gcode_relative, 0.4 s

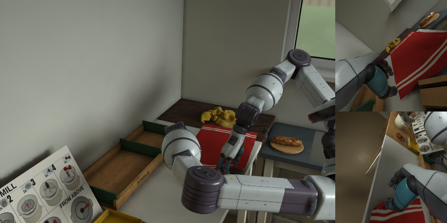R 563 -17 906, 8 -24 -97, 31 93 -21, 45, tips 22 25 153, 30 91 155, 6 90 155. L 802 -32 908, 23 -23 -95, -12 96 -26, 38, tips 22 -29 153, 29 -88 154, 6 -87 154. Base. Camera 142 1371 1803, 43 -81 -41, -88 -48 1

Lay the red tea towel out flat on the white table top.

T1 G91 G1 X2.3 Y-0.5 Z-5.6 A-3.2 B-3.8 C3.2 S44.8
T2 G91 G1 X-32.5 Y-15.1 Z-0.1 A4.0 B5.5 C-7.3 S18.0
T2 M100 (thumb) -0.1 -8.2 -1.9
T2 M100 (index) 0.0 6.0 -0.9
T2 M100 (middle) 0.0 5.3 -0.9
